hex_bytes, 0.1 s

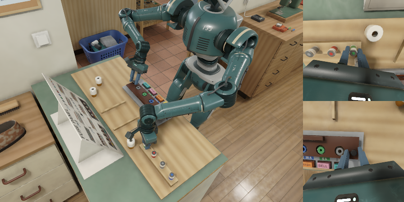R -61 813 927, -22 93 -28, -78 0 62, 28. L 17 819 511, 0 100 0, -37 0 93, 25. Base. Camera 873, 4 73 69, 100 -5 0

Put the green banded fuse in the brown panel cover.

800800800800800800BF0800800800800800800ED5800800800
